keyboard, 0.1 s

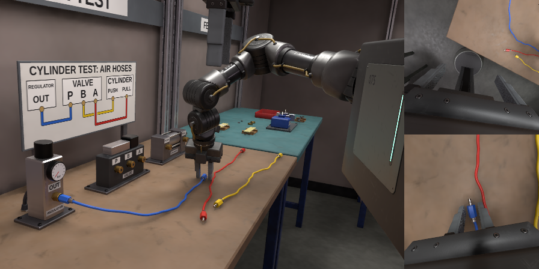R 31 388 1093, 7 94 33, 97 1 -23, 28. L 26 6 550, 0 100 0, 16 0 99, 110. Camera 403, 1 23 97, 100 -6 0

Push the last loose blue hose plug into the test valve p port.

R> s1
